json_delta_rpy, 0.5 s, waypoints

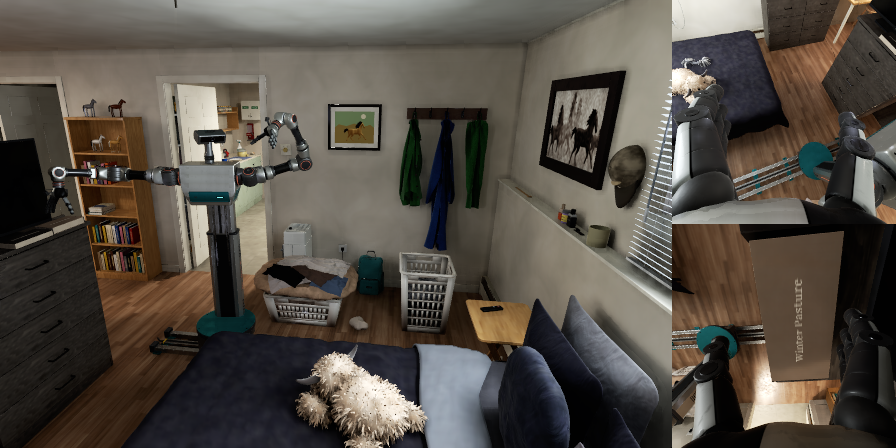R 338 -838 1209, 14 -3 -99, -16 -99 0, 126, tips 0 -76 145, 23 74 147, 0 74 147, -23 73 147. L 279 391 1612, 70 -42 -58, -52 -86 -1, 126, tips 0 76 145, 23 -74 147, 0 -74 147, -23 -74 147. Base. Camera 2648 806 1843, -96 1 -30, 1 100 0

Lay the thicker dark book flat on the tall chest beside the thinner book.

{"right": {"position": {"x": 36.2, "y": 81.5, "z": 65.7}, "rotation": {"roll": -0.8, "pitch": -14.3, "yaw": -0.1}, "thumb": {"thumb_x": 0.0, "thumb_y": 0.6, "thumb_z": 0.1}, "index": {"index_x": 0.0, "index_y": -0.9, "index_z": 0.1}, "middle": {"middle_x": 0.0, "middle_y": -0.1, "middle_z": 0.1}, "ring": {"ring_x": 0.0, "ring_y": -0.9, "ring_z": 0.1}}, "left": {"position": {"x": -0.1, "y": 0.4, "z": -0.1}}, "base": {"forward": 0.1, "left": 0.0, "turn_left": 0.0}}
